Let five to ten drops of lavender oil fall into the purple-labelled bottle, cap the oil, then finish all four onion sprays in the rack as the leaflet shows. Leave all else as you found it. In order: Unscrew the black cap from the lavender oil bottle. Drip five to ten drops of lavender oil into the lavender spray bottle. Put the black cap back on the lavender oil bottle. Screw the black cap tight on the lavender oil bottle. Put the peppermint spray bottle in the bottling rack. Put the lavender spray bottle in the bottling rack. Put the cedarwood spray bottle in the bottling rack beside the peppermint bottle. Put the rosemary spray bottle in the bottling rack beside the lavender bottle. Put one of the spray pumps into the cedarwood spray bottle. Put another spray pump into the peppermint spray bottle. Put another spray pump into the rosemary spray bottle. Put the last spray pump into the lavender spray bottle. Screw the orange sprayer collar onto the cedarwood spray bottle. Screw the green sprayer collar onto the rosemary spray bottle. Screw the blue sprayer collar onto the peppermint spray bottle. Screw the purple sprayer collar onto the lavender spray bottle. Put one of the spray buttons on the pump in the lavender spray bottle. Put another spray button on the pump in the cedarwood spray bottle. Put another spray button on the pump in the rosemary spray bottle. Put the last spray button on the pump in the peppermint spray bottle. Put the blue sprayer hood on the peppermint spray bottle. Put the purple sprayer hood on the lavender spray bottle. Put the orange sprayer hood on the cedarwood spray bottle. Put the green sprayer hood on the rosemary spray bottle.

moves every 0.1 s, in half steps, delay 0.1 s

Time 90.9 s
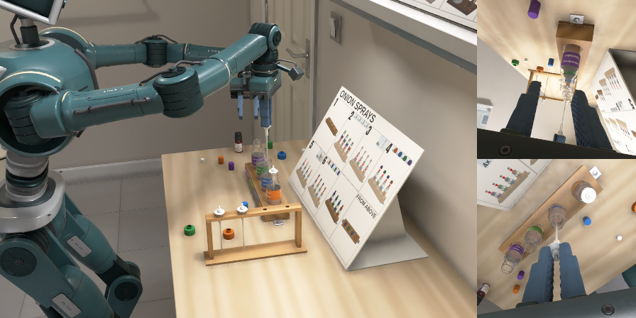C526 R513634557502600500467500405009e468589500 L503650620497557418600499496034e430612670

R500576497
R500560497
R501542496
R501532498
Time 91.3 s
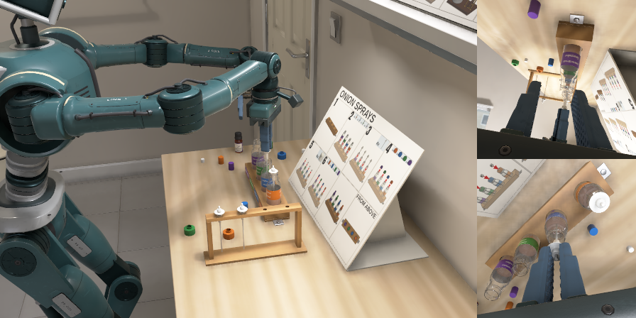C526 R513650557502600500467500405009e469597498 L503650620497557418600499496034e430612670

R500526500
R500516500
hold
R500500500
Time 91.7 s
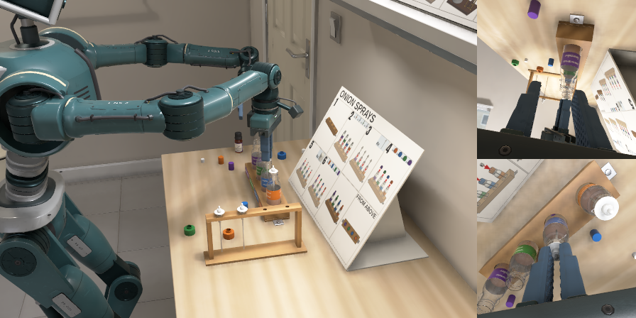C526 R513655556502600500467500405009e469600498 L503650620497557418600499496034e430612670

hold
R500500500500500500515
R500500500500500500513
hold
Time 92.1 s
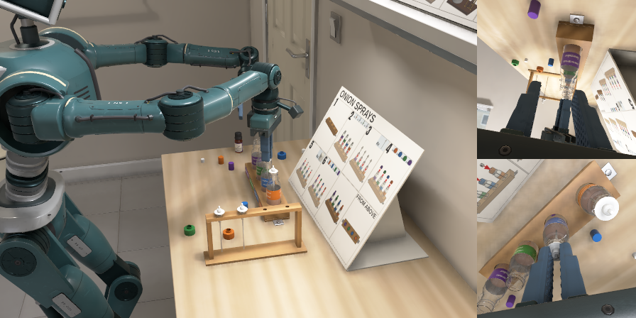C526 R513655556502600500467500405014e469600498 L503650620497557418600499496034e430612670

hold
R500496500
R500480500
R498462496500500500505
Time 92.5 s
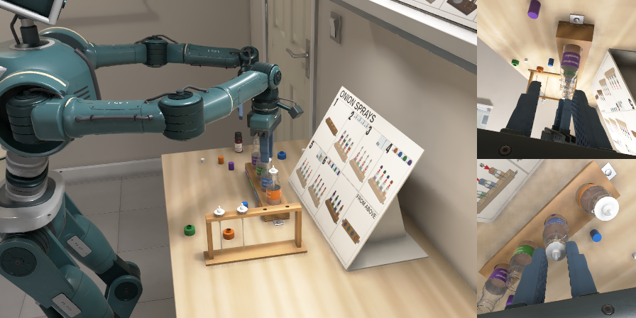C526 R513655556502600500467500405022e469600498 L503650620497557418600499496034e430612670

R494450475
R487450452
R480460423
R474474405
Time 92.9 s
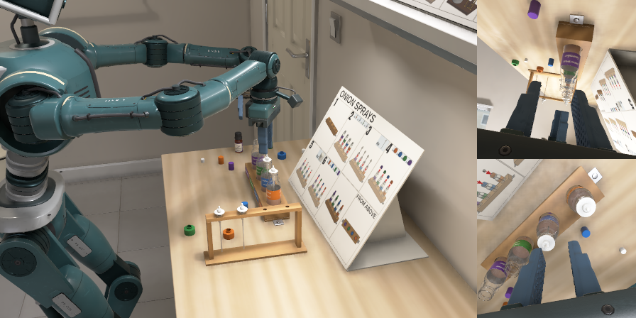C526 R512646551502600500467500405027e468595492 L503650620497557418600499496034e430612670

R471484398
R471488398e462492410
R471490395
R472488394
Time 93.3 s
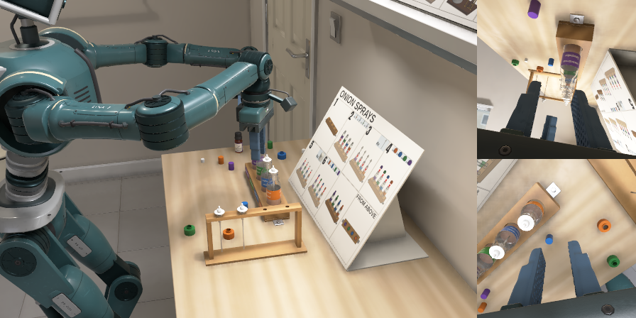C526 R506642531502600500467501405027e461594473 L503650620497557418600499496034e430612670

R472486394
R473488396
R471498405
R472512419
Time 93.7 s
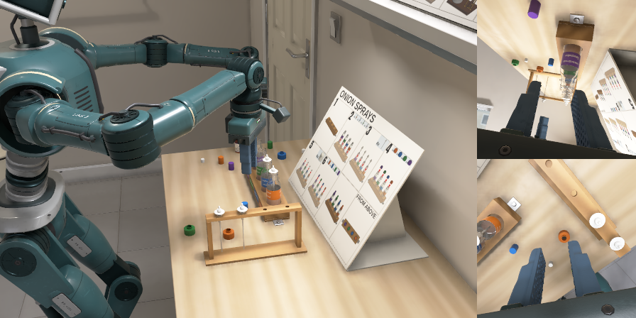C526 R501639509502600500467501405027e450594456 L503650620497557418600499496034e430612670

R483526448
R493532477
R499522494
hold
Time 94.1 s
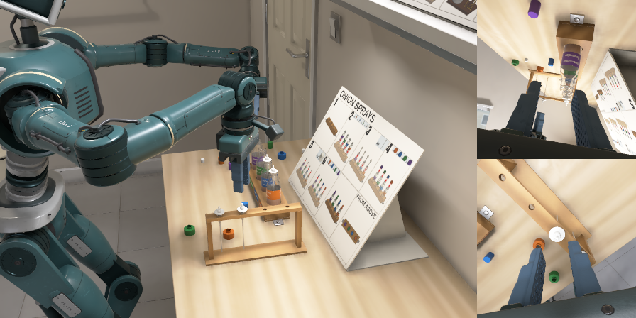C526 R497643497502600500467501405027e442597448 L503650620497557418600499496034e430612670

hold
hold
R499512502
R499524502
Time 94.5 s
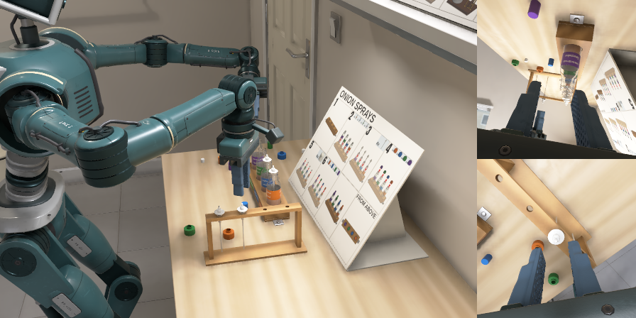C526 R497644497502600500467500405027e442597448 L503650620497557418600499496034e430612670

R500538503
R500542503
R500540503502498501500
R499530502
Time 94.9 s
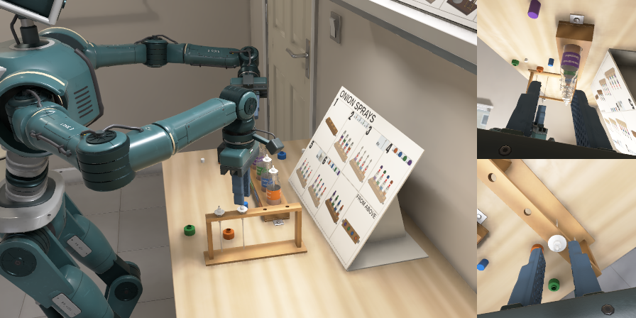C526 R497651498501600500467500405027e442599448 L503650620497557418600499496034e430612670

R500518500500500500500
R500508500
hold
hold
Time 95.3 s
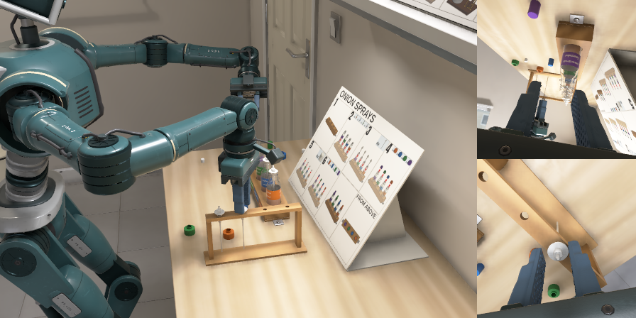C526 R497655498501600500468500405027e442601448 L503650620497557418600499496034e430612670

R500500500500500500473
hold
R500500500
hold
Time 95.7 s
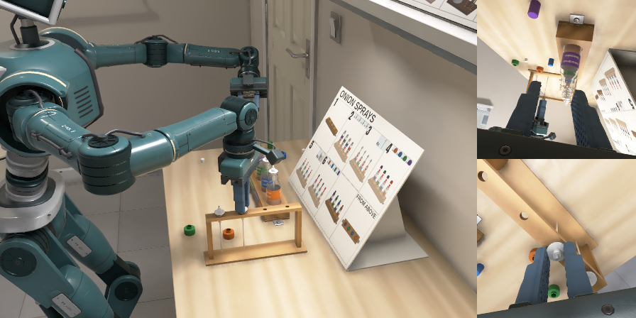C526 R497656498501600500468500405012e442601448 L503650620497557418600499496034e430612670

R500500500
hold
R500496500
R500480500e500486500 Le500500500
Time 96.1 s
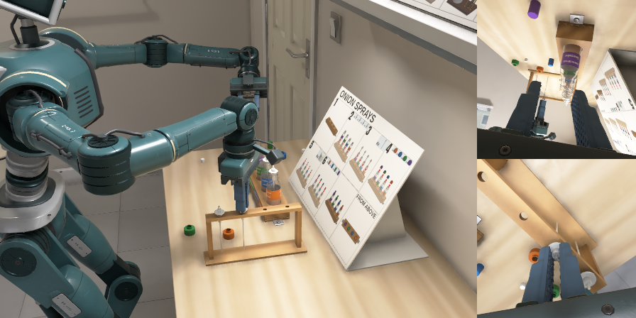C526 R497656498501600500468500405009e442601448 L503650620497557418600499496034e430612670

R502458501
R503426500
R501402498
R500392497
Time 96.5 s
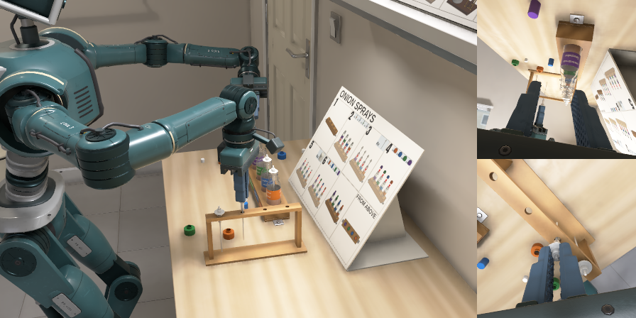C526 R497644497502600500468501405009e443596448 L503650620497557418600499496034e430612670

R500398503
R505414522
R509436546
R516464577e543468552
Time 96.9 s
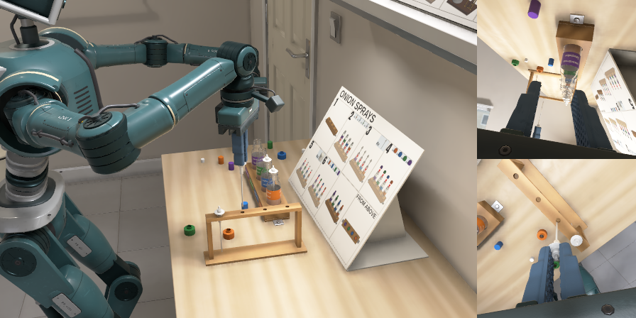C526 R497626499501600500468501405009e445591451 L503650620497557418600498496034e430612670

R519486602e552474567
R523496613 L500500500
R523498613
R520496613
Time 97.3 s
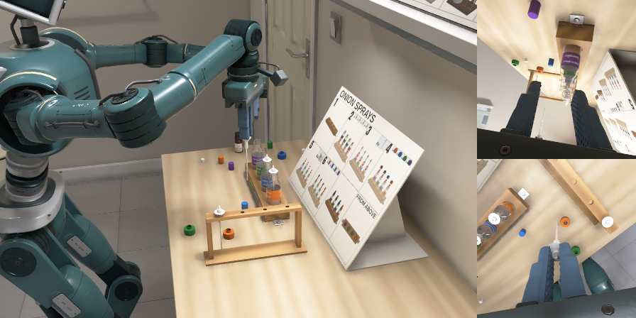C526 R501621518501600500468500405009e455586464 L503650620497557418600499496034e430612670

R519496615
R520496616
R523496613
R523498613
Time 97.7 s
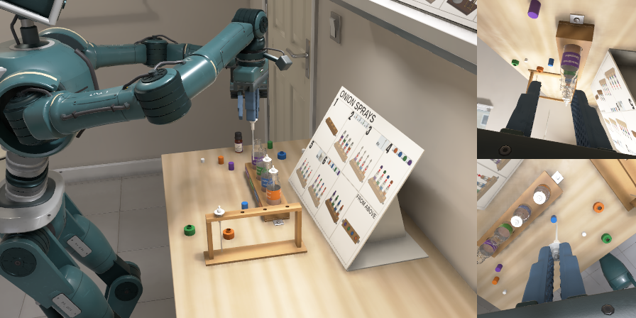C526 R505620542501600500468500405009e464583484 L503650620497557418600499496034e430612671

R521500611
R522510604
R520520590
R515532558
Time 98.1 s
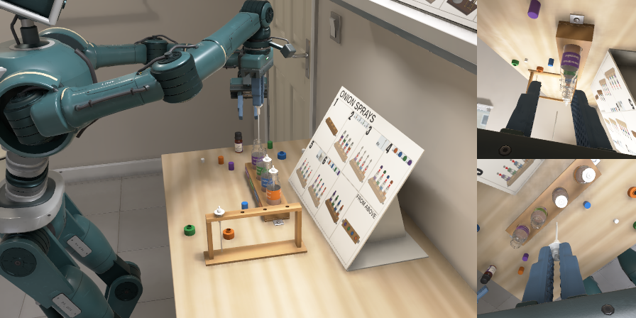C526 R509621565501600500468500405009e467582507 L503650620497557418600498496034e430612671

R507536526
R502526504
hold
hold
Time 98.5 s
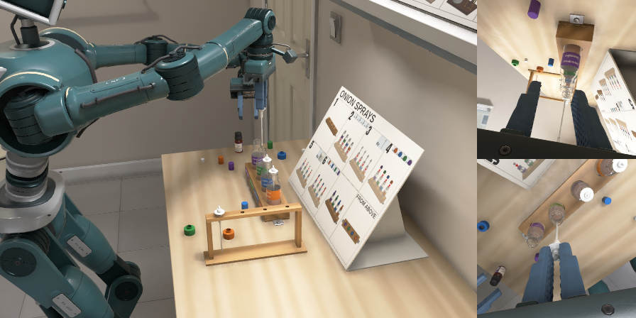C526 R511627573501600500468500405009e467585515 L503650620497557418600499496034e430612670

hold
R499518502
R499538502
R500562500
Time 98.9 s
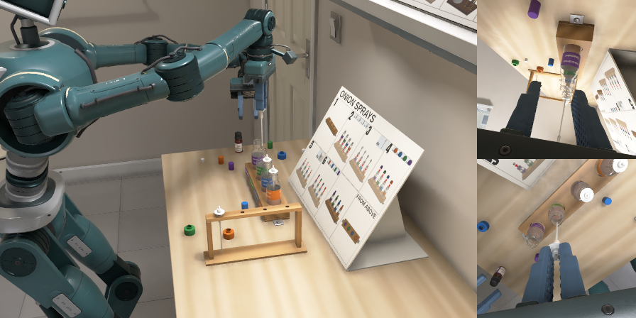C526 R511628573501600500468500405009e467586515 L503650620497557418600498496034e430612671

R501576498
R501584498
R500578500
R499560502
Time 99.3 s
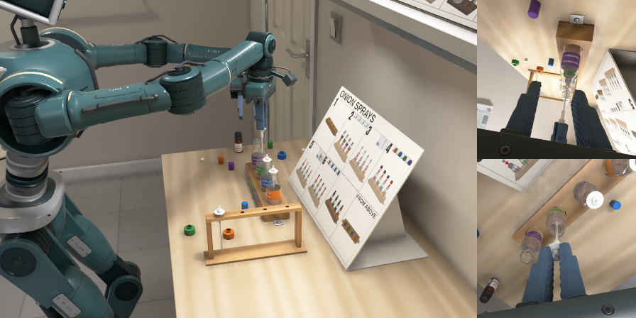C526 R511643573501600500468500405009e469593513 L503650620497557418600499496034e430612671

R499544502
R500532500
R500528500
R500518500
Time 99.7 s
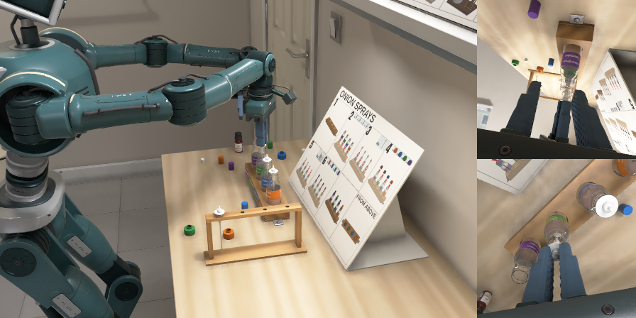C526 R511653573501600500468500405009e469598513 L503650620497557418600499496034e430612670

hold
hold
hold
hold
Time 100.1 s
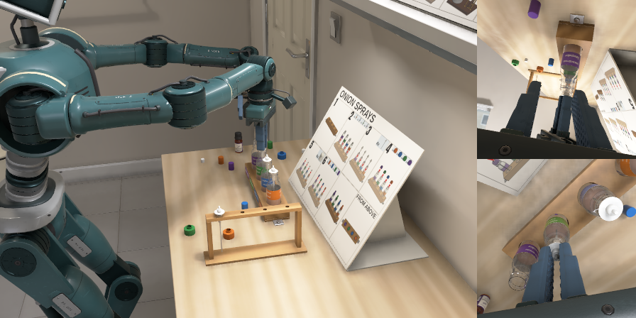C526 R511655573501600500468500405009e469600513 L503650620497557418600498496034e430612670

R500500500500500500515
R500500500500500500513
hold
hold
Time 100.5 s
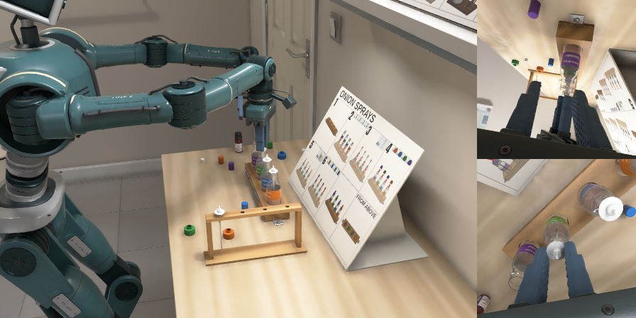C526 R511655573501600500468500405022e469600513 L503650620497557418600499496034e430612671

R500496500
R498480499
R498464493500500500505
R492452475
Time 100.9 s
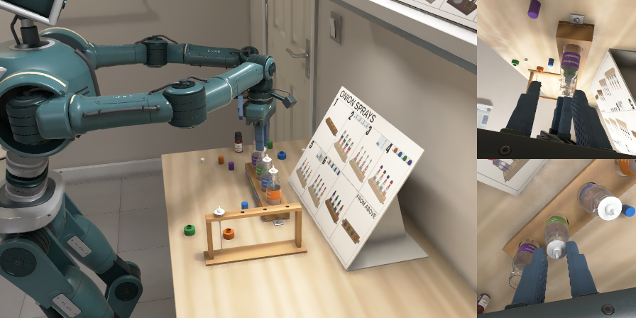C526 R511654573501600500468500405022e469599512 L503650620497557418600499496034e430612671

R485450452e498468442
R476462424
R468478408
R465486400
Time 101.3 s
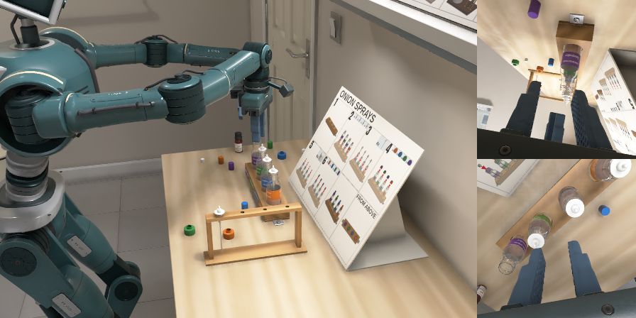C526 R508644564502600500468501405027e469593501 L503650620497557418600498496034e430612670

R464486397
R463486396
R464488397
R464490397
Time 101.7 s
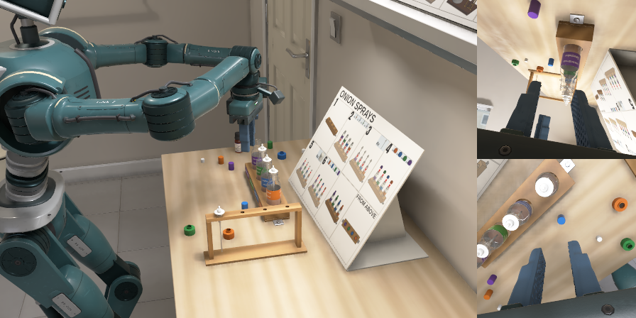C526 R500642543502600500468501405027e464592479 L503650620497557418600499496034e430612670

R466492399
R466492396
R466490396
R464488397
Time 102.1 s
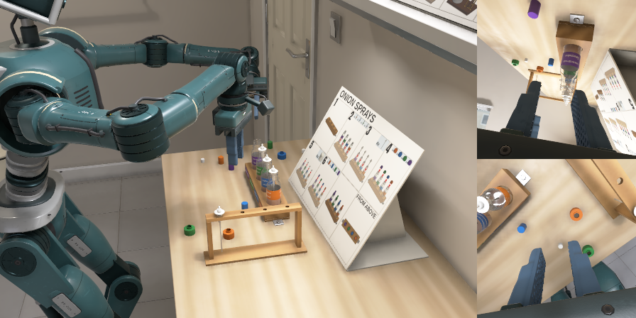C526 R493640521502600500468501405027e453593460 L503650620497557418600499496034e430612670

R465490400e430498434
R469504411
R473520428
R484532456
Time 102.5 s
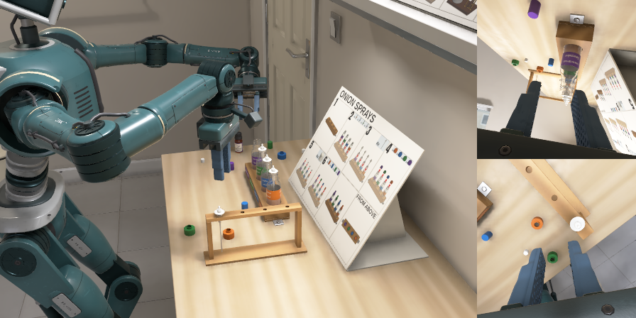C526 R486638501502600500468501405027e439594445 L503650620497557418600499496034e430612670

R495532481
R501522496
R500508500
hold
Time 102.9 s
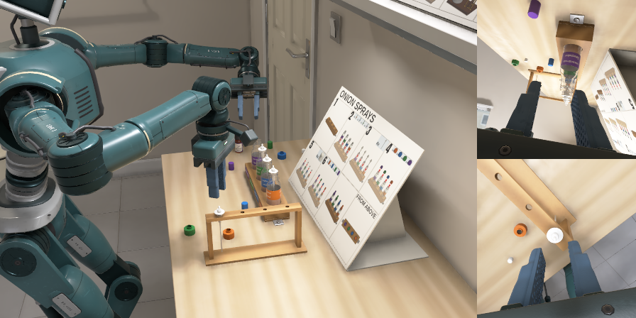C526 R484644495501600500468500405027e434597442 L503650620497557418600499496034e430612670

hold
R502512501
R503524502
R502538501
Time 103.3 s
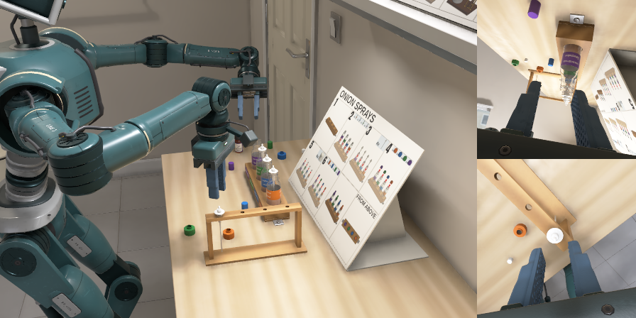C526 R484645495501600500468500405027e434597442 L503650620497557418600498496034e430612670

R502542501
R499538502
R500528500
R500518500
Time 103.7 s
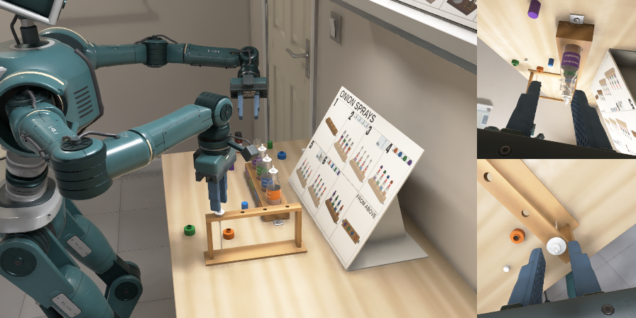C526 R485653495501600500468500405027e434599442 L503650620497557418600499496034e430612670

R500510500
hold
hold
R500500500500500500473
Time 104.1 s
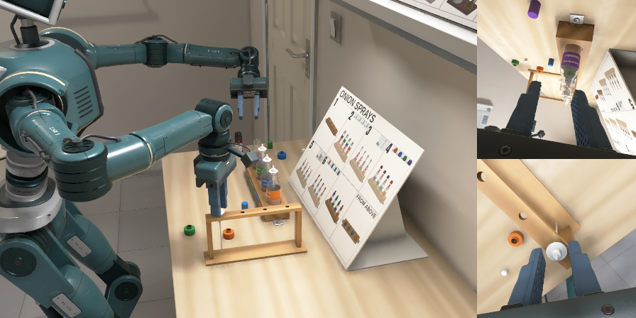C526 R484655495501600500468500405027e434600442 L503650620497557418600499496034e430612670

hold
hold
hold
hold
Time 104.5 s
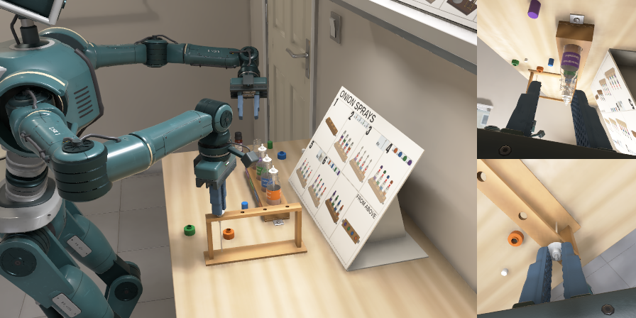C526 R484655495501600500468500405010e434600442 L503650620497557418600499496034e430612670

hold
R500496500
R500480500
R500460500
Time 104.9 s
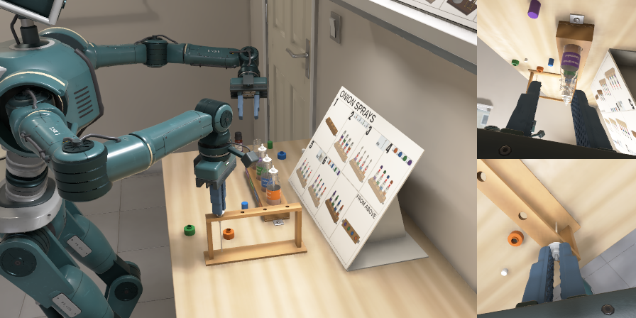C526 R484655495501600500468500405009e434600442 L503650620497557418600499496034e430612670

R497430500
R497406500
R500394500
R502398504e513462513
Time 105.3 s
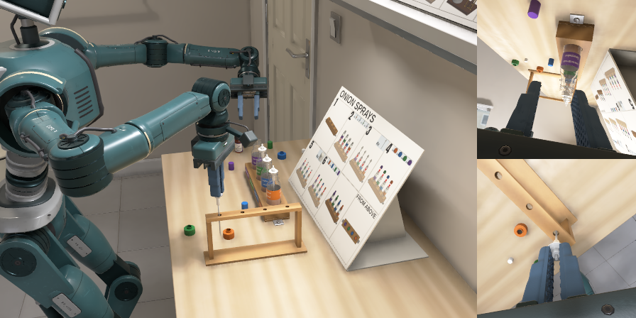C526 R484642495502600500468501405009e434597442 L503650620497557418600499496034e430612670

R505412519e524462522
R510432539
R519460569
R526482595
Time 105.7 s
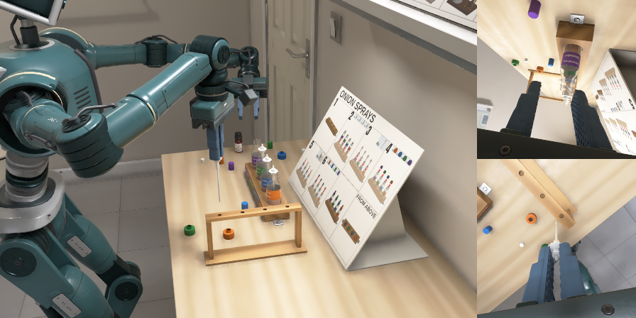C526 R485623499501600500468501405009e439590446 L503650620497557418600499496034e430612670

R528492609
R528496609
R528498606
R530500606
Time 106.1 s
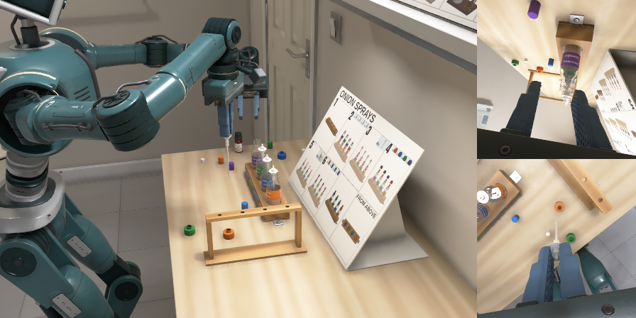C526 R491620520501600499468500405009e452585461 L503650620497557418600499496034e430612671

R530500606e544482589
R529500605
R528498606
R529502608
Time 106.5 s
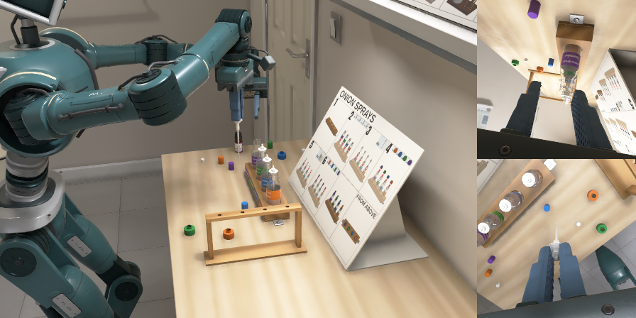C526 R496620542501600500468500405009e462582480 L503650620497557418600499496034e430612670

R529500608
R529500608
R528498606
R526502605
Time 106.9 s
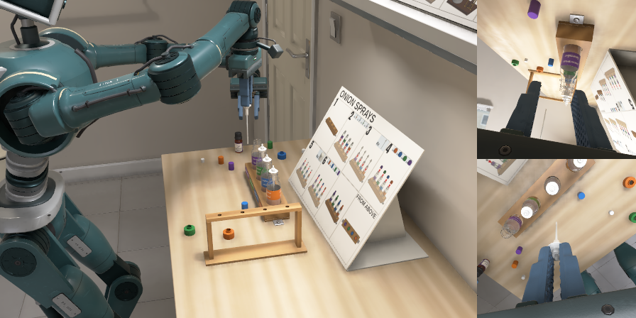C526 R502620565501600500468500405009e467581503 L503650620497557418600499496034e430612670

R524512598
R521524586
R516534557
R510538526
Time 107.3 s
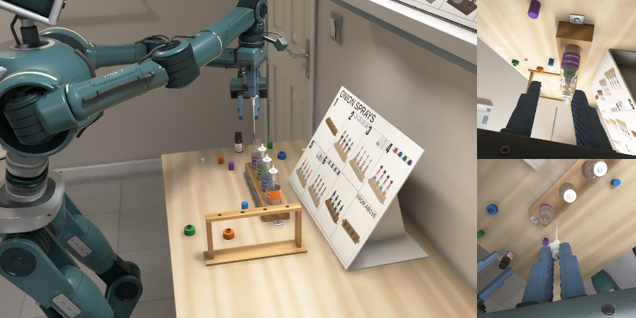C526 R507622586500600500468500405009e464582528 L503650620497557418600499496034e430612671

R505524504
R501510498
R500500500
hold
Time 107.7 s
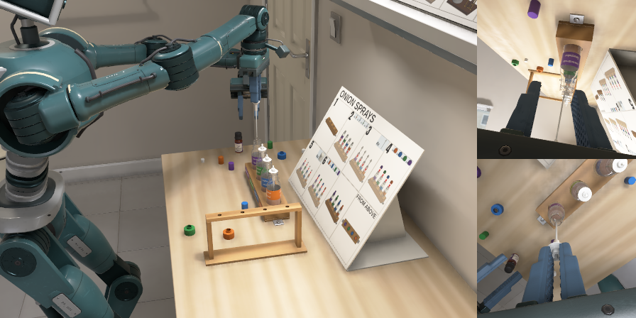C526 R508627589501600500468500405009e464585531 L503650620497557418600499496034e430612670

R500502500
R500518500
R500538500
R503560500
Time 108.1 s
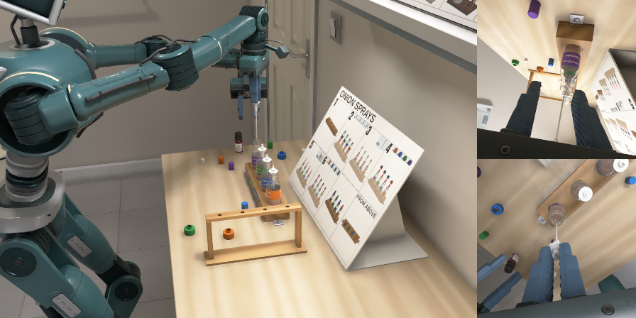C526 R508629589501600500468500405009e464585531 L503650620497557418600498496034e430612670

R503574500
R501578498
R501574498
R500558500
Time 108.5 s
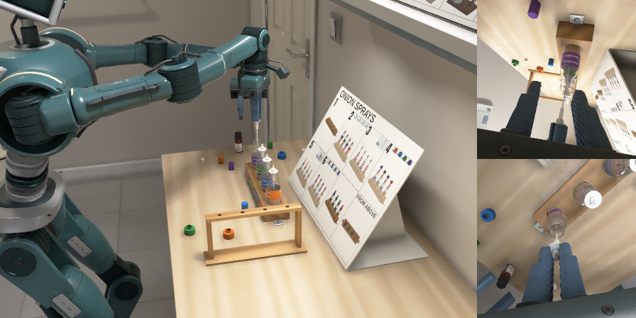C526 R508643589501600500468500405009e466592529 L503650620497557418600499496034e430612670

R500542500
R500530500
R500526500
R499516502
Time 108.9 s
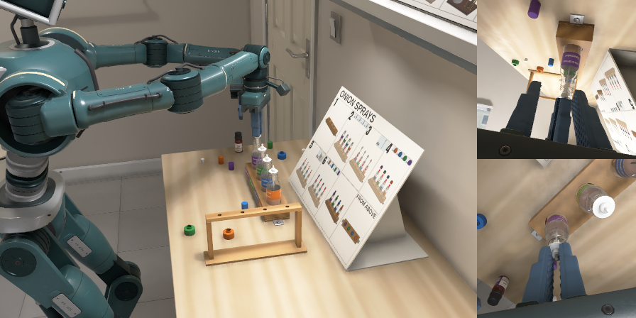C526 R508653589501600500468500405009e466598529 L503650620497557418600499496034e430612670

hold
hold
hold
hold
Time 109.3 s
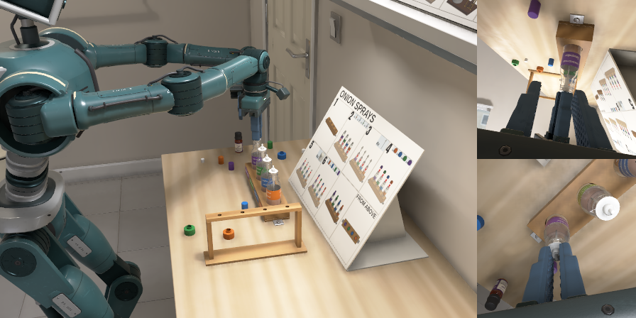C526 R508655589501600500468500405009e466599529 L503650620497557418600499496034e430612670

hold
hold
hold
hold
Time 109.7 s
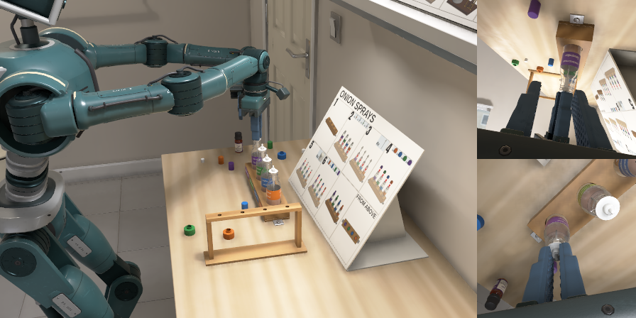C526 R508655589501600500468500405009e466599529 L503650620497557418600499496034e430612670

hold
hold
R500500500500500500514
R501500498500500500513
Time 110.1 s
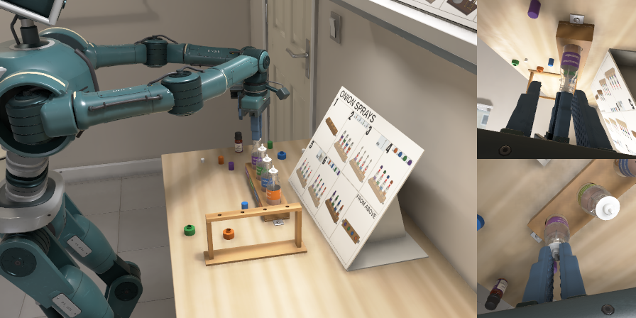C526 R508655589501600500468500405009e466599529 L503650620497557418600499496034e430612670

hold
hold
R500490500
R500472500
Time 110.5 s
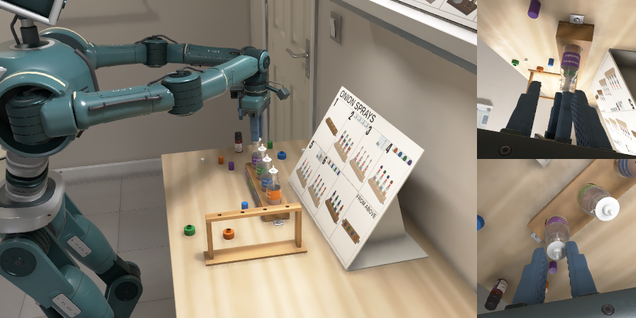C526 R508655589501600500468500405022e466599529 L503650620497557418600499496034e430612670

R496456489500504500522
R490444474500508500500
R484456449500514500500
R480480423500518500500
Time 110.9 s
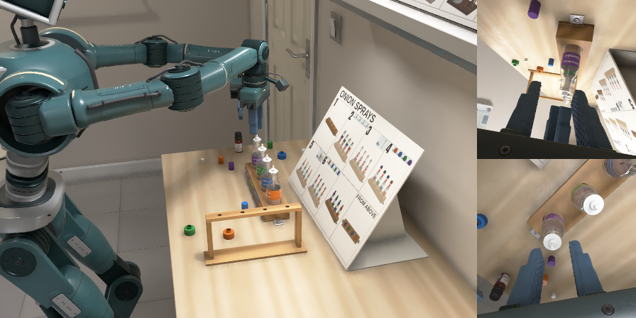C526 R507647587501600500465500406033e467594525 L503650620497557418600499496034e430612670

R476508404500522500500
R476524402500522500500e502500389
R475532403499520502500
R472532404500518503500
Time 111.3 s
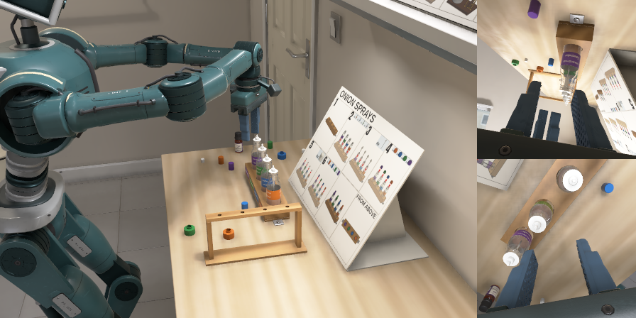C526 R502646569502600500452501412044e469593503 L503650620497557418600499496034e430612670

R470534399500520503500
R470536399499520502500
R472536404499520502500
R472538406500518500500
